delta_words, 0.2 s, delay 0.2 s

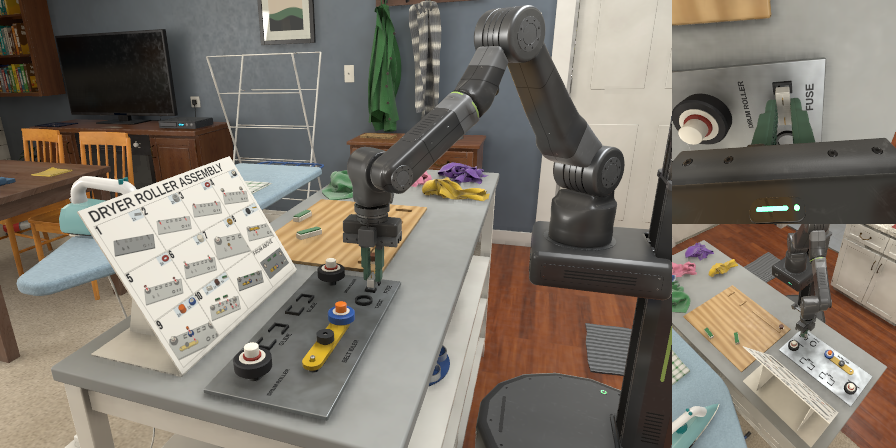R 60 442 951, 0 100 0, 94 0 -34, 14. Base. Camera 484, -1 33 94, 100 4 0

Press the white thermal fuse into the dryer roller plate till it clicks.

R down 10 close 14
